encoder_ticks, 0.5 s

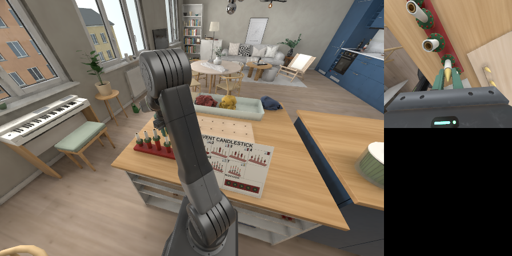R joints -48 37 83 0 60 161, 447 335 207, 0 0 -100, 92 -39 0, 17. Torso joints 544. Base. Head 15 40. Camera -87 23 755, 74 19 -64, 25 -97 0
1500,2474,2992,2047,2727,3880,17,544,0,0,2048,2215,2504

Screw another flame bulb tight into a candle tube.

1500,2475,2991,2047,2728,3948,32,544,0,0,2048,2213,2504
